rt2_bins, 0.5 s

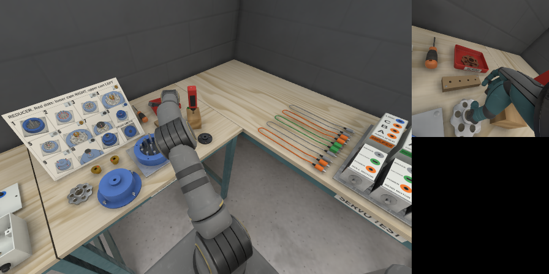R 661 -236 94, 19 16 -97, 67 -75 0, 26, tips 13 13 90, 13 66 91, 5 36 62. Base. Camera -2 106 669, 53 -47 -71, -67 -75 0

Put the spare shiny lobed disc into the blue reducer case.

0 129 127 127 128 128 128 173 128 128 128 128 128 128 128 128 128 117 133 128
